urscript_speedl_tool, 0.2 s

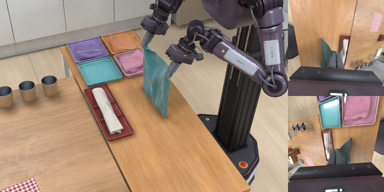R 30 1105 1570, -44 88 -19, 80 48 35, 2. L 128 1098 1358, -44 88 -20, -80 -48 -36, 2. Base. Camera 1339, 2 67 74, 100 -3 0

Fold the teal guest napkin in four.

speedl(in_tool([-0.005, 0.005, 0.086, -0.08, 0.00, 0.01]), a=5) # right
rq_move(255) # right
speedl(in_tool([0.007, -0.010, 0.095, 0.09, 0.03, 0.01]), a=5) # left
rq_move(254) # left
set_base([0.000, 0.000, 0.00])
